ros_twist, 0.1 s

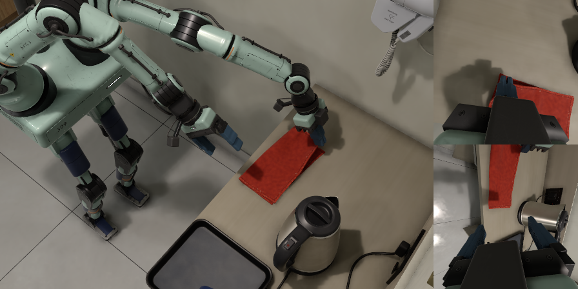R 505 87 896, 65 18 -74, 71 20 67, 94. L 674 324 805, 48 2 -88, 5 -100 0, 2. Camera 932 -487 2010, -33 43 -84, 78 62 0

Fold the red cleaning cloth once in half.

right_twist: {linear: {x: 0.000, y: 0.000, z: 0.000}, angular: {x: 0.00, y: 0.00, z: 0.00}}
right_gripper: {position: 0.094}
left_twist: {linear: {x: -0.003, y: -0.014, z: 0.056}, angular: {x: 0.00, y: 0.00, z: 0.00}}
left_gripper: {position: 0.001}
